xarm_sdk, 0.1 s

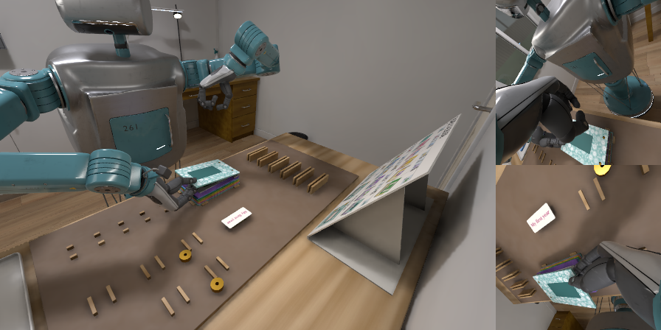R 491 -23 870, -26 96 -13, 12 -10 -99, 0, tips 16 39 124, 21 53 125, 4 51 126. L 391 138 1012, 0 0 -100, 70 71 0, 2, tips 18 -35 106, 18 -59 108, 6 -44 74. Base. Camera 932 -276 1230, -59 62 -52, 71 70 4
right.set_servo_cartesian([491.4, -23.4, 870.2, -97.6, -4.9, 15.8])
right.set_gripper_position(0)
right.move_thumb(15.9, 39.2, 124.2)
right.move_index(21.1, 53.1, 125.0)
right.move_middle(4.3, 51.4, 125.8)
left.set_servo_cartesian([390.9, 137.6, 1012.1, 179.9, 0.1, 135.5])
left.set_gripper_position(16)
left.move_thumb(17.7, -34.7, 105.9)
left.move_index(18.3, -59.5, 107.7)
left.move_middle(6.4, -43.6, 74.1)
base.move(0.0, 0.0, 0.0)

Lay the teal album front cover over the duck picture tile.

right.set_servo_cartesian([493.5, -23.9, 870.1, -98.1, -4.8, 15.9])
right.move_thumb(15.9, 62.2, 114.2)
right.move_index(19.9, 39.6, 119.1)
right.move_middle(4.4, 43.0, 121.6)
left.move_thumb(17.6, -34.6, 105.9)
left.move_index(18.2, -59.7, 107.8)
left.move_middle(5.8, -43.6, 74.4)
base.move(-0.2, 0.0, 0.0)
